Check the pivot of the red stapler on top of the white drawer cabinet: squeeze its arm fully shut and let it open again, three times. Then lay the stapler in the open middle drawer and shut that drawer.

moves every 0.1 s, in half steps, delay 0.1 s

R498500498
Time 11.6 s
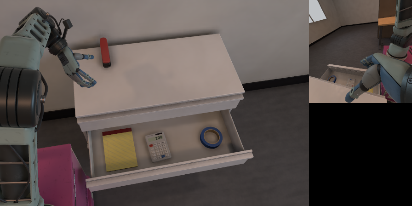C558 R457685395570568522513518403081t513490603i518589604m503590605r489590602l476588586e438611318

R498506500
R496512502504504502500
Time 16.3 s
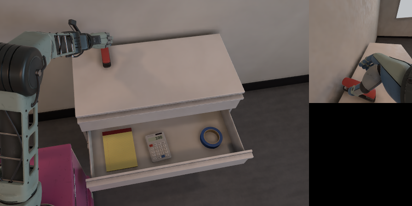C558 R451720470486571569598500519054t513505605i518572606m503573605r490573602l476575591e427626348

R485540567500502500500t500513500i500489500m500488500r500488500l500485501
R485542557t500511500i500489500m500488500r500488500l500489500
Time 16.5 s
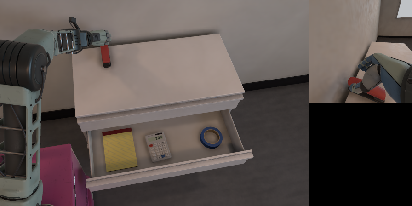C558 R450724477487571569598500519039t513513605i518565606m503565605r490565602l477564592e427631354

R486546547502502500500t500509500i500494500m500495500r500495500l500496500
R490544530t500503500i500495500m500495500r500496500l500498500
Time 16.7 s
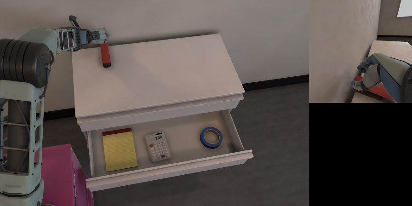C558 R448728482487571569598501518027t513519605i518559606m503559605r490559602l477560592e427636360

R495542516t500503500m500498500r500498500
R498538504t500505499i500495499m500497499
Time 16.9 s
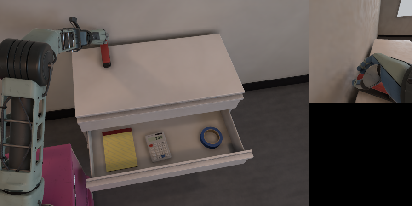C558 R448733484487571569598500518024t513520605i518557606m503557605r490558602l477559592e427639363

R498532500t500502500i500500499m500499500
R498528498i500501500
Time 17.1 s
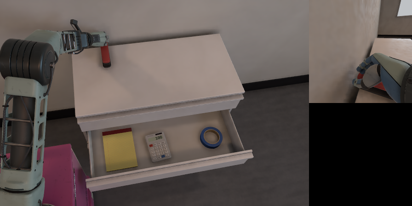C558 R448736485487571569598500518020t513523604i518555605m503556605r490557602l479559592e427641364

R500524498
R500520496500500500500
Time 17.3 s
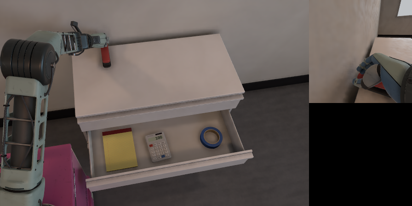C558 R448737485487571569598500518022t513522605i518557605m503556605r490557602l481559591e427642365

hold
R498516498
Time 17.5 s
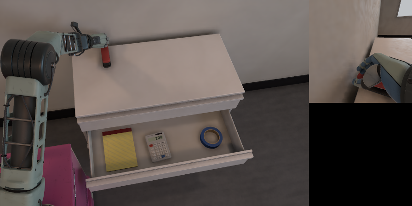C558 R448738485488571569598499518022t513522605i518557605m503556605r491556602l482559591e427642365

Rl493500500
R498514498l492500501
R498504498r498501500l491500501
R498490498r498502501
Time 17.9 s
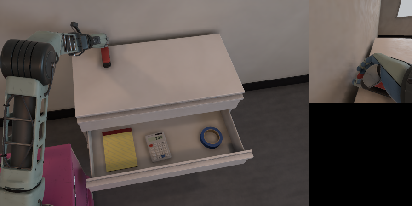C558 R448738485488571569598499518022t513522605i518557605m503556605r490556602l481559591e427642365

R498478498l491500500
R498474496r501500500l491500500
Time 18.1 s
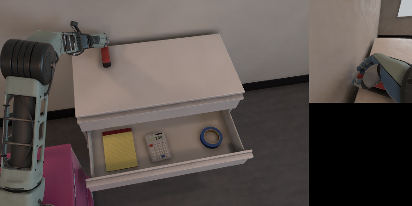C558 R448736485488571569598500518022t513522605i518557605m503556605r489558602l478559592e427640364

R500476498
R500484498l495499500
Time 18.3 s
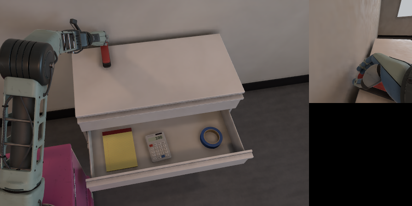C558 R448732485487571569598500518022t513522605i518557605m503556605r489558602l473559592e427639362

R498500498l501499500
R498516498l504499500
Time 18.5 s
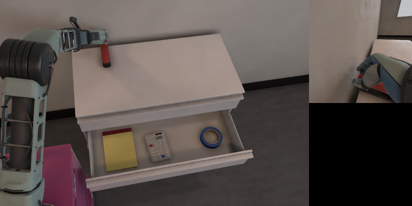C558 R448731485487571569598500518022t513522605i518557605m503556605r490557602l471559592e427639362

R500528498l505500500
R500532498
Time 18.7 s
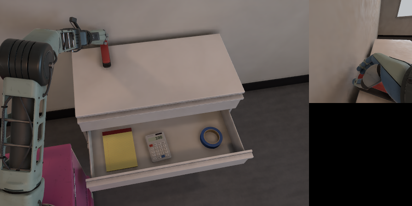C558 R448733485487571569598500518022t513522605i518557605m503556605r490557602l474558592e427640363

R498532498e493514514
R498528498l500501500
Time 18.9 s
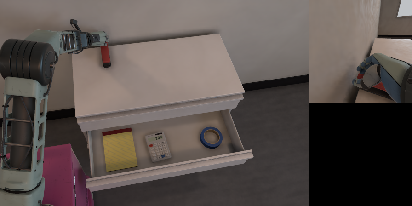C558 R448736485487571569598500518022t513522605i518557605m503556605r490557602l478558592e427641364

R498520498
R498514500l497502501
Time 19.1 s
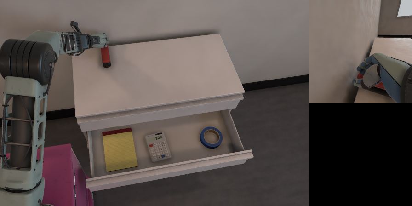C558 R448737484488571569598500518022t513522605i518557605m503556605r490557602l481558591e426642365

R498504500r499500500l496502501
R498492500l495502501
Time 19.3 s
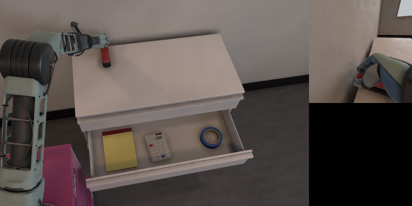C558 R448738485488571569598500518022t513522605i518557605m503556605r491557602l481558591e426642365

R498478500r499500500l494502500
R498472500l494501500
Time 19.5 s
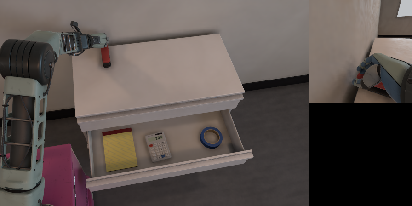C558 R448736485488571569598500518022t513522605i518557605m503556605r490557602l479559592e426640364

R498476500l495501500
R498484498
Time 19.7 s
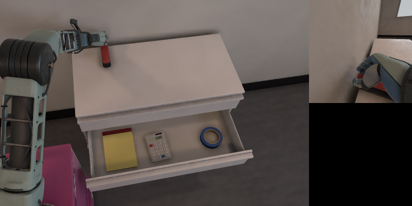C558 R448732485487571569598500518022t513522605i518557605m503556605r489557602l476560592e426639362

R498500498l501499500
R500516498l502499500
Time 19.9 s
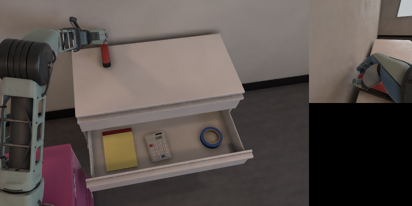C558 R448731485487571569598500518022t513522605i518557605m503556605r489557602l474560592e426639362

R500528500l502499500
R498532498
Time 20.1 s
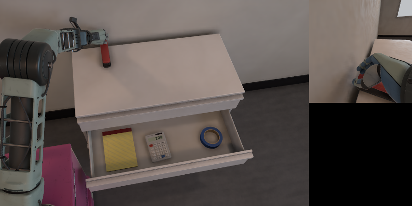C558 R448733485487571569598500518022t513522605i518557605m503556605r489557602l476559592e426640363

R498532498
R498530498
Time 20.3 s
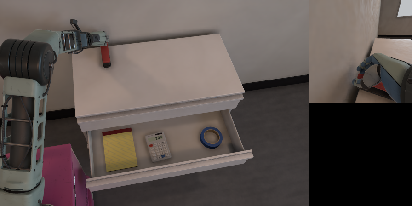C558 R448736485487571569598500518022t513522605i518557605m503556605r489557602l479559591e426641364

R498522498
R498514498
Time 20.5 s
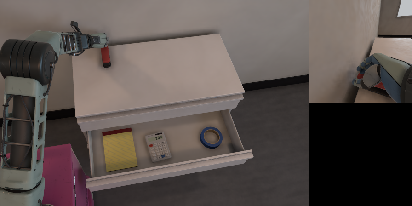C558 R448737485487571569598500518022t513522605i518557605m503556605r490557602l481559591e426642365

R498504498
R498492498
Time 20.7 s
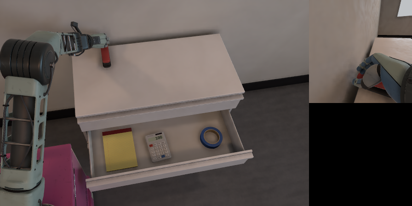C558 R448738485488571569598500518022t513522605i518557605m503556605r490557602l481559591e426642365

R498480498r499500501l495500501
R498474498l494500501
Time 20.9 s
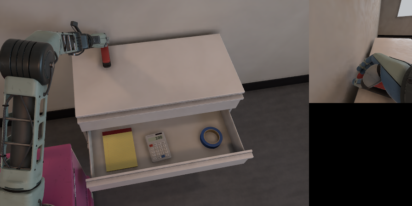C558 R448736485487571569598500518022t513522605i518557605m503556605r490557602l479559591e426640364

R498474500
R500482500l496499500
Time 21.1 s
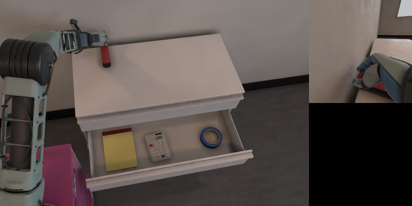C558 R448732484487571569598500518022t513522605i518557605m503556605r489557603l476559592e426639362

R500492498l501500500
Rl503500499
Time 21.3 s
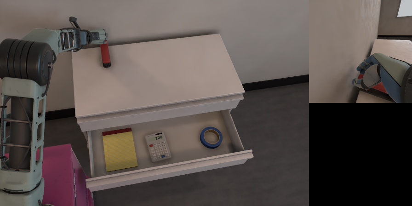C558 R448731485487571569598500518022t513522605i518557605m503556605r489557603l474559592e427638362

hold
hold
